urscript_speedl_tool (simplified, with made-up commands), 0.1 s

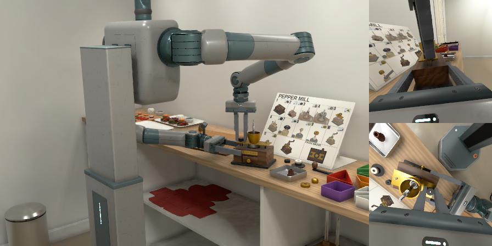R 234 495 1865, 0 100 0, -96 0 27, 24. L 243 549 1862, 87 8 -48, -48 0 -88, 100. Base. Camera 607, -1 22 98, 100 3 0

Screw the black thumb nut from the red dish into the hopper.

right: speedl(in_tool([-0.004, 0.000, 0.000, 0.00, 0.00, 2.02]), a=5)
right: rq_move(235)
left: speedl(in_tool([0.000, 0.000, 0.000, 0.00, 0.00, 0.00]), a=5)
left: rq_move(76)
set_base([0.000, 0.000, 0.00])
